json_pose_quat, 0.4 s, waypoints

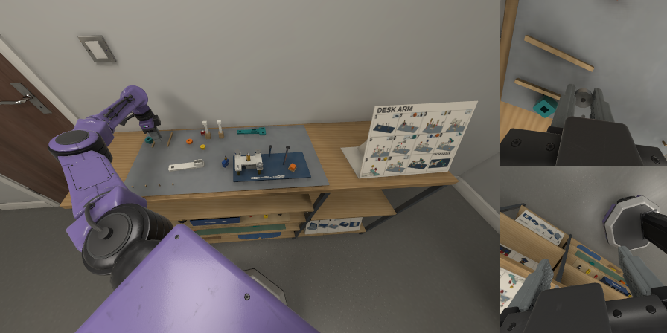R 391 -335 301, 0 0 -100, -99 10 0, 94. L 370 753 64, 0 0 -100, -60 -80 0, 24. Base. Head 34 52. Camera 113 42 614, 52 34 -78, 56 -83 0
{"right": {"position": [0.391, -0.335, 0.301], "rotation": [0.001, 0.669, -0.743, 0.001], "gripper": 0.094}, "left": {"position": [0.370, 0.753, 0.064], "rotation": [0.000, -0.948, 0.317, -0.002], "gripper": 0.024}, "base": [0.000, 0.000, 0.000], "head": [0.589, 0.901]}

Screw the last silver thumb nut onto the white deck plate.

{"left": {"position": [0.385, 0.659, 0.078], "rotation": [-0.001, -0.995, 0.095, 0.000], "gripper": 0.001}}
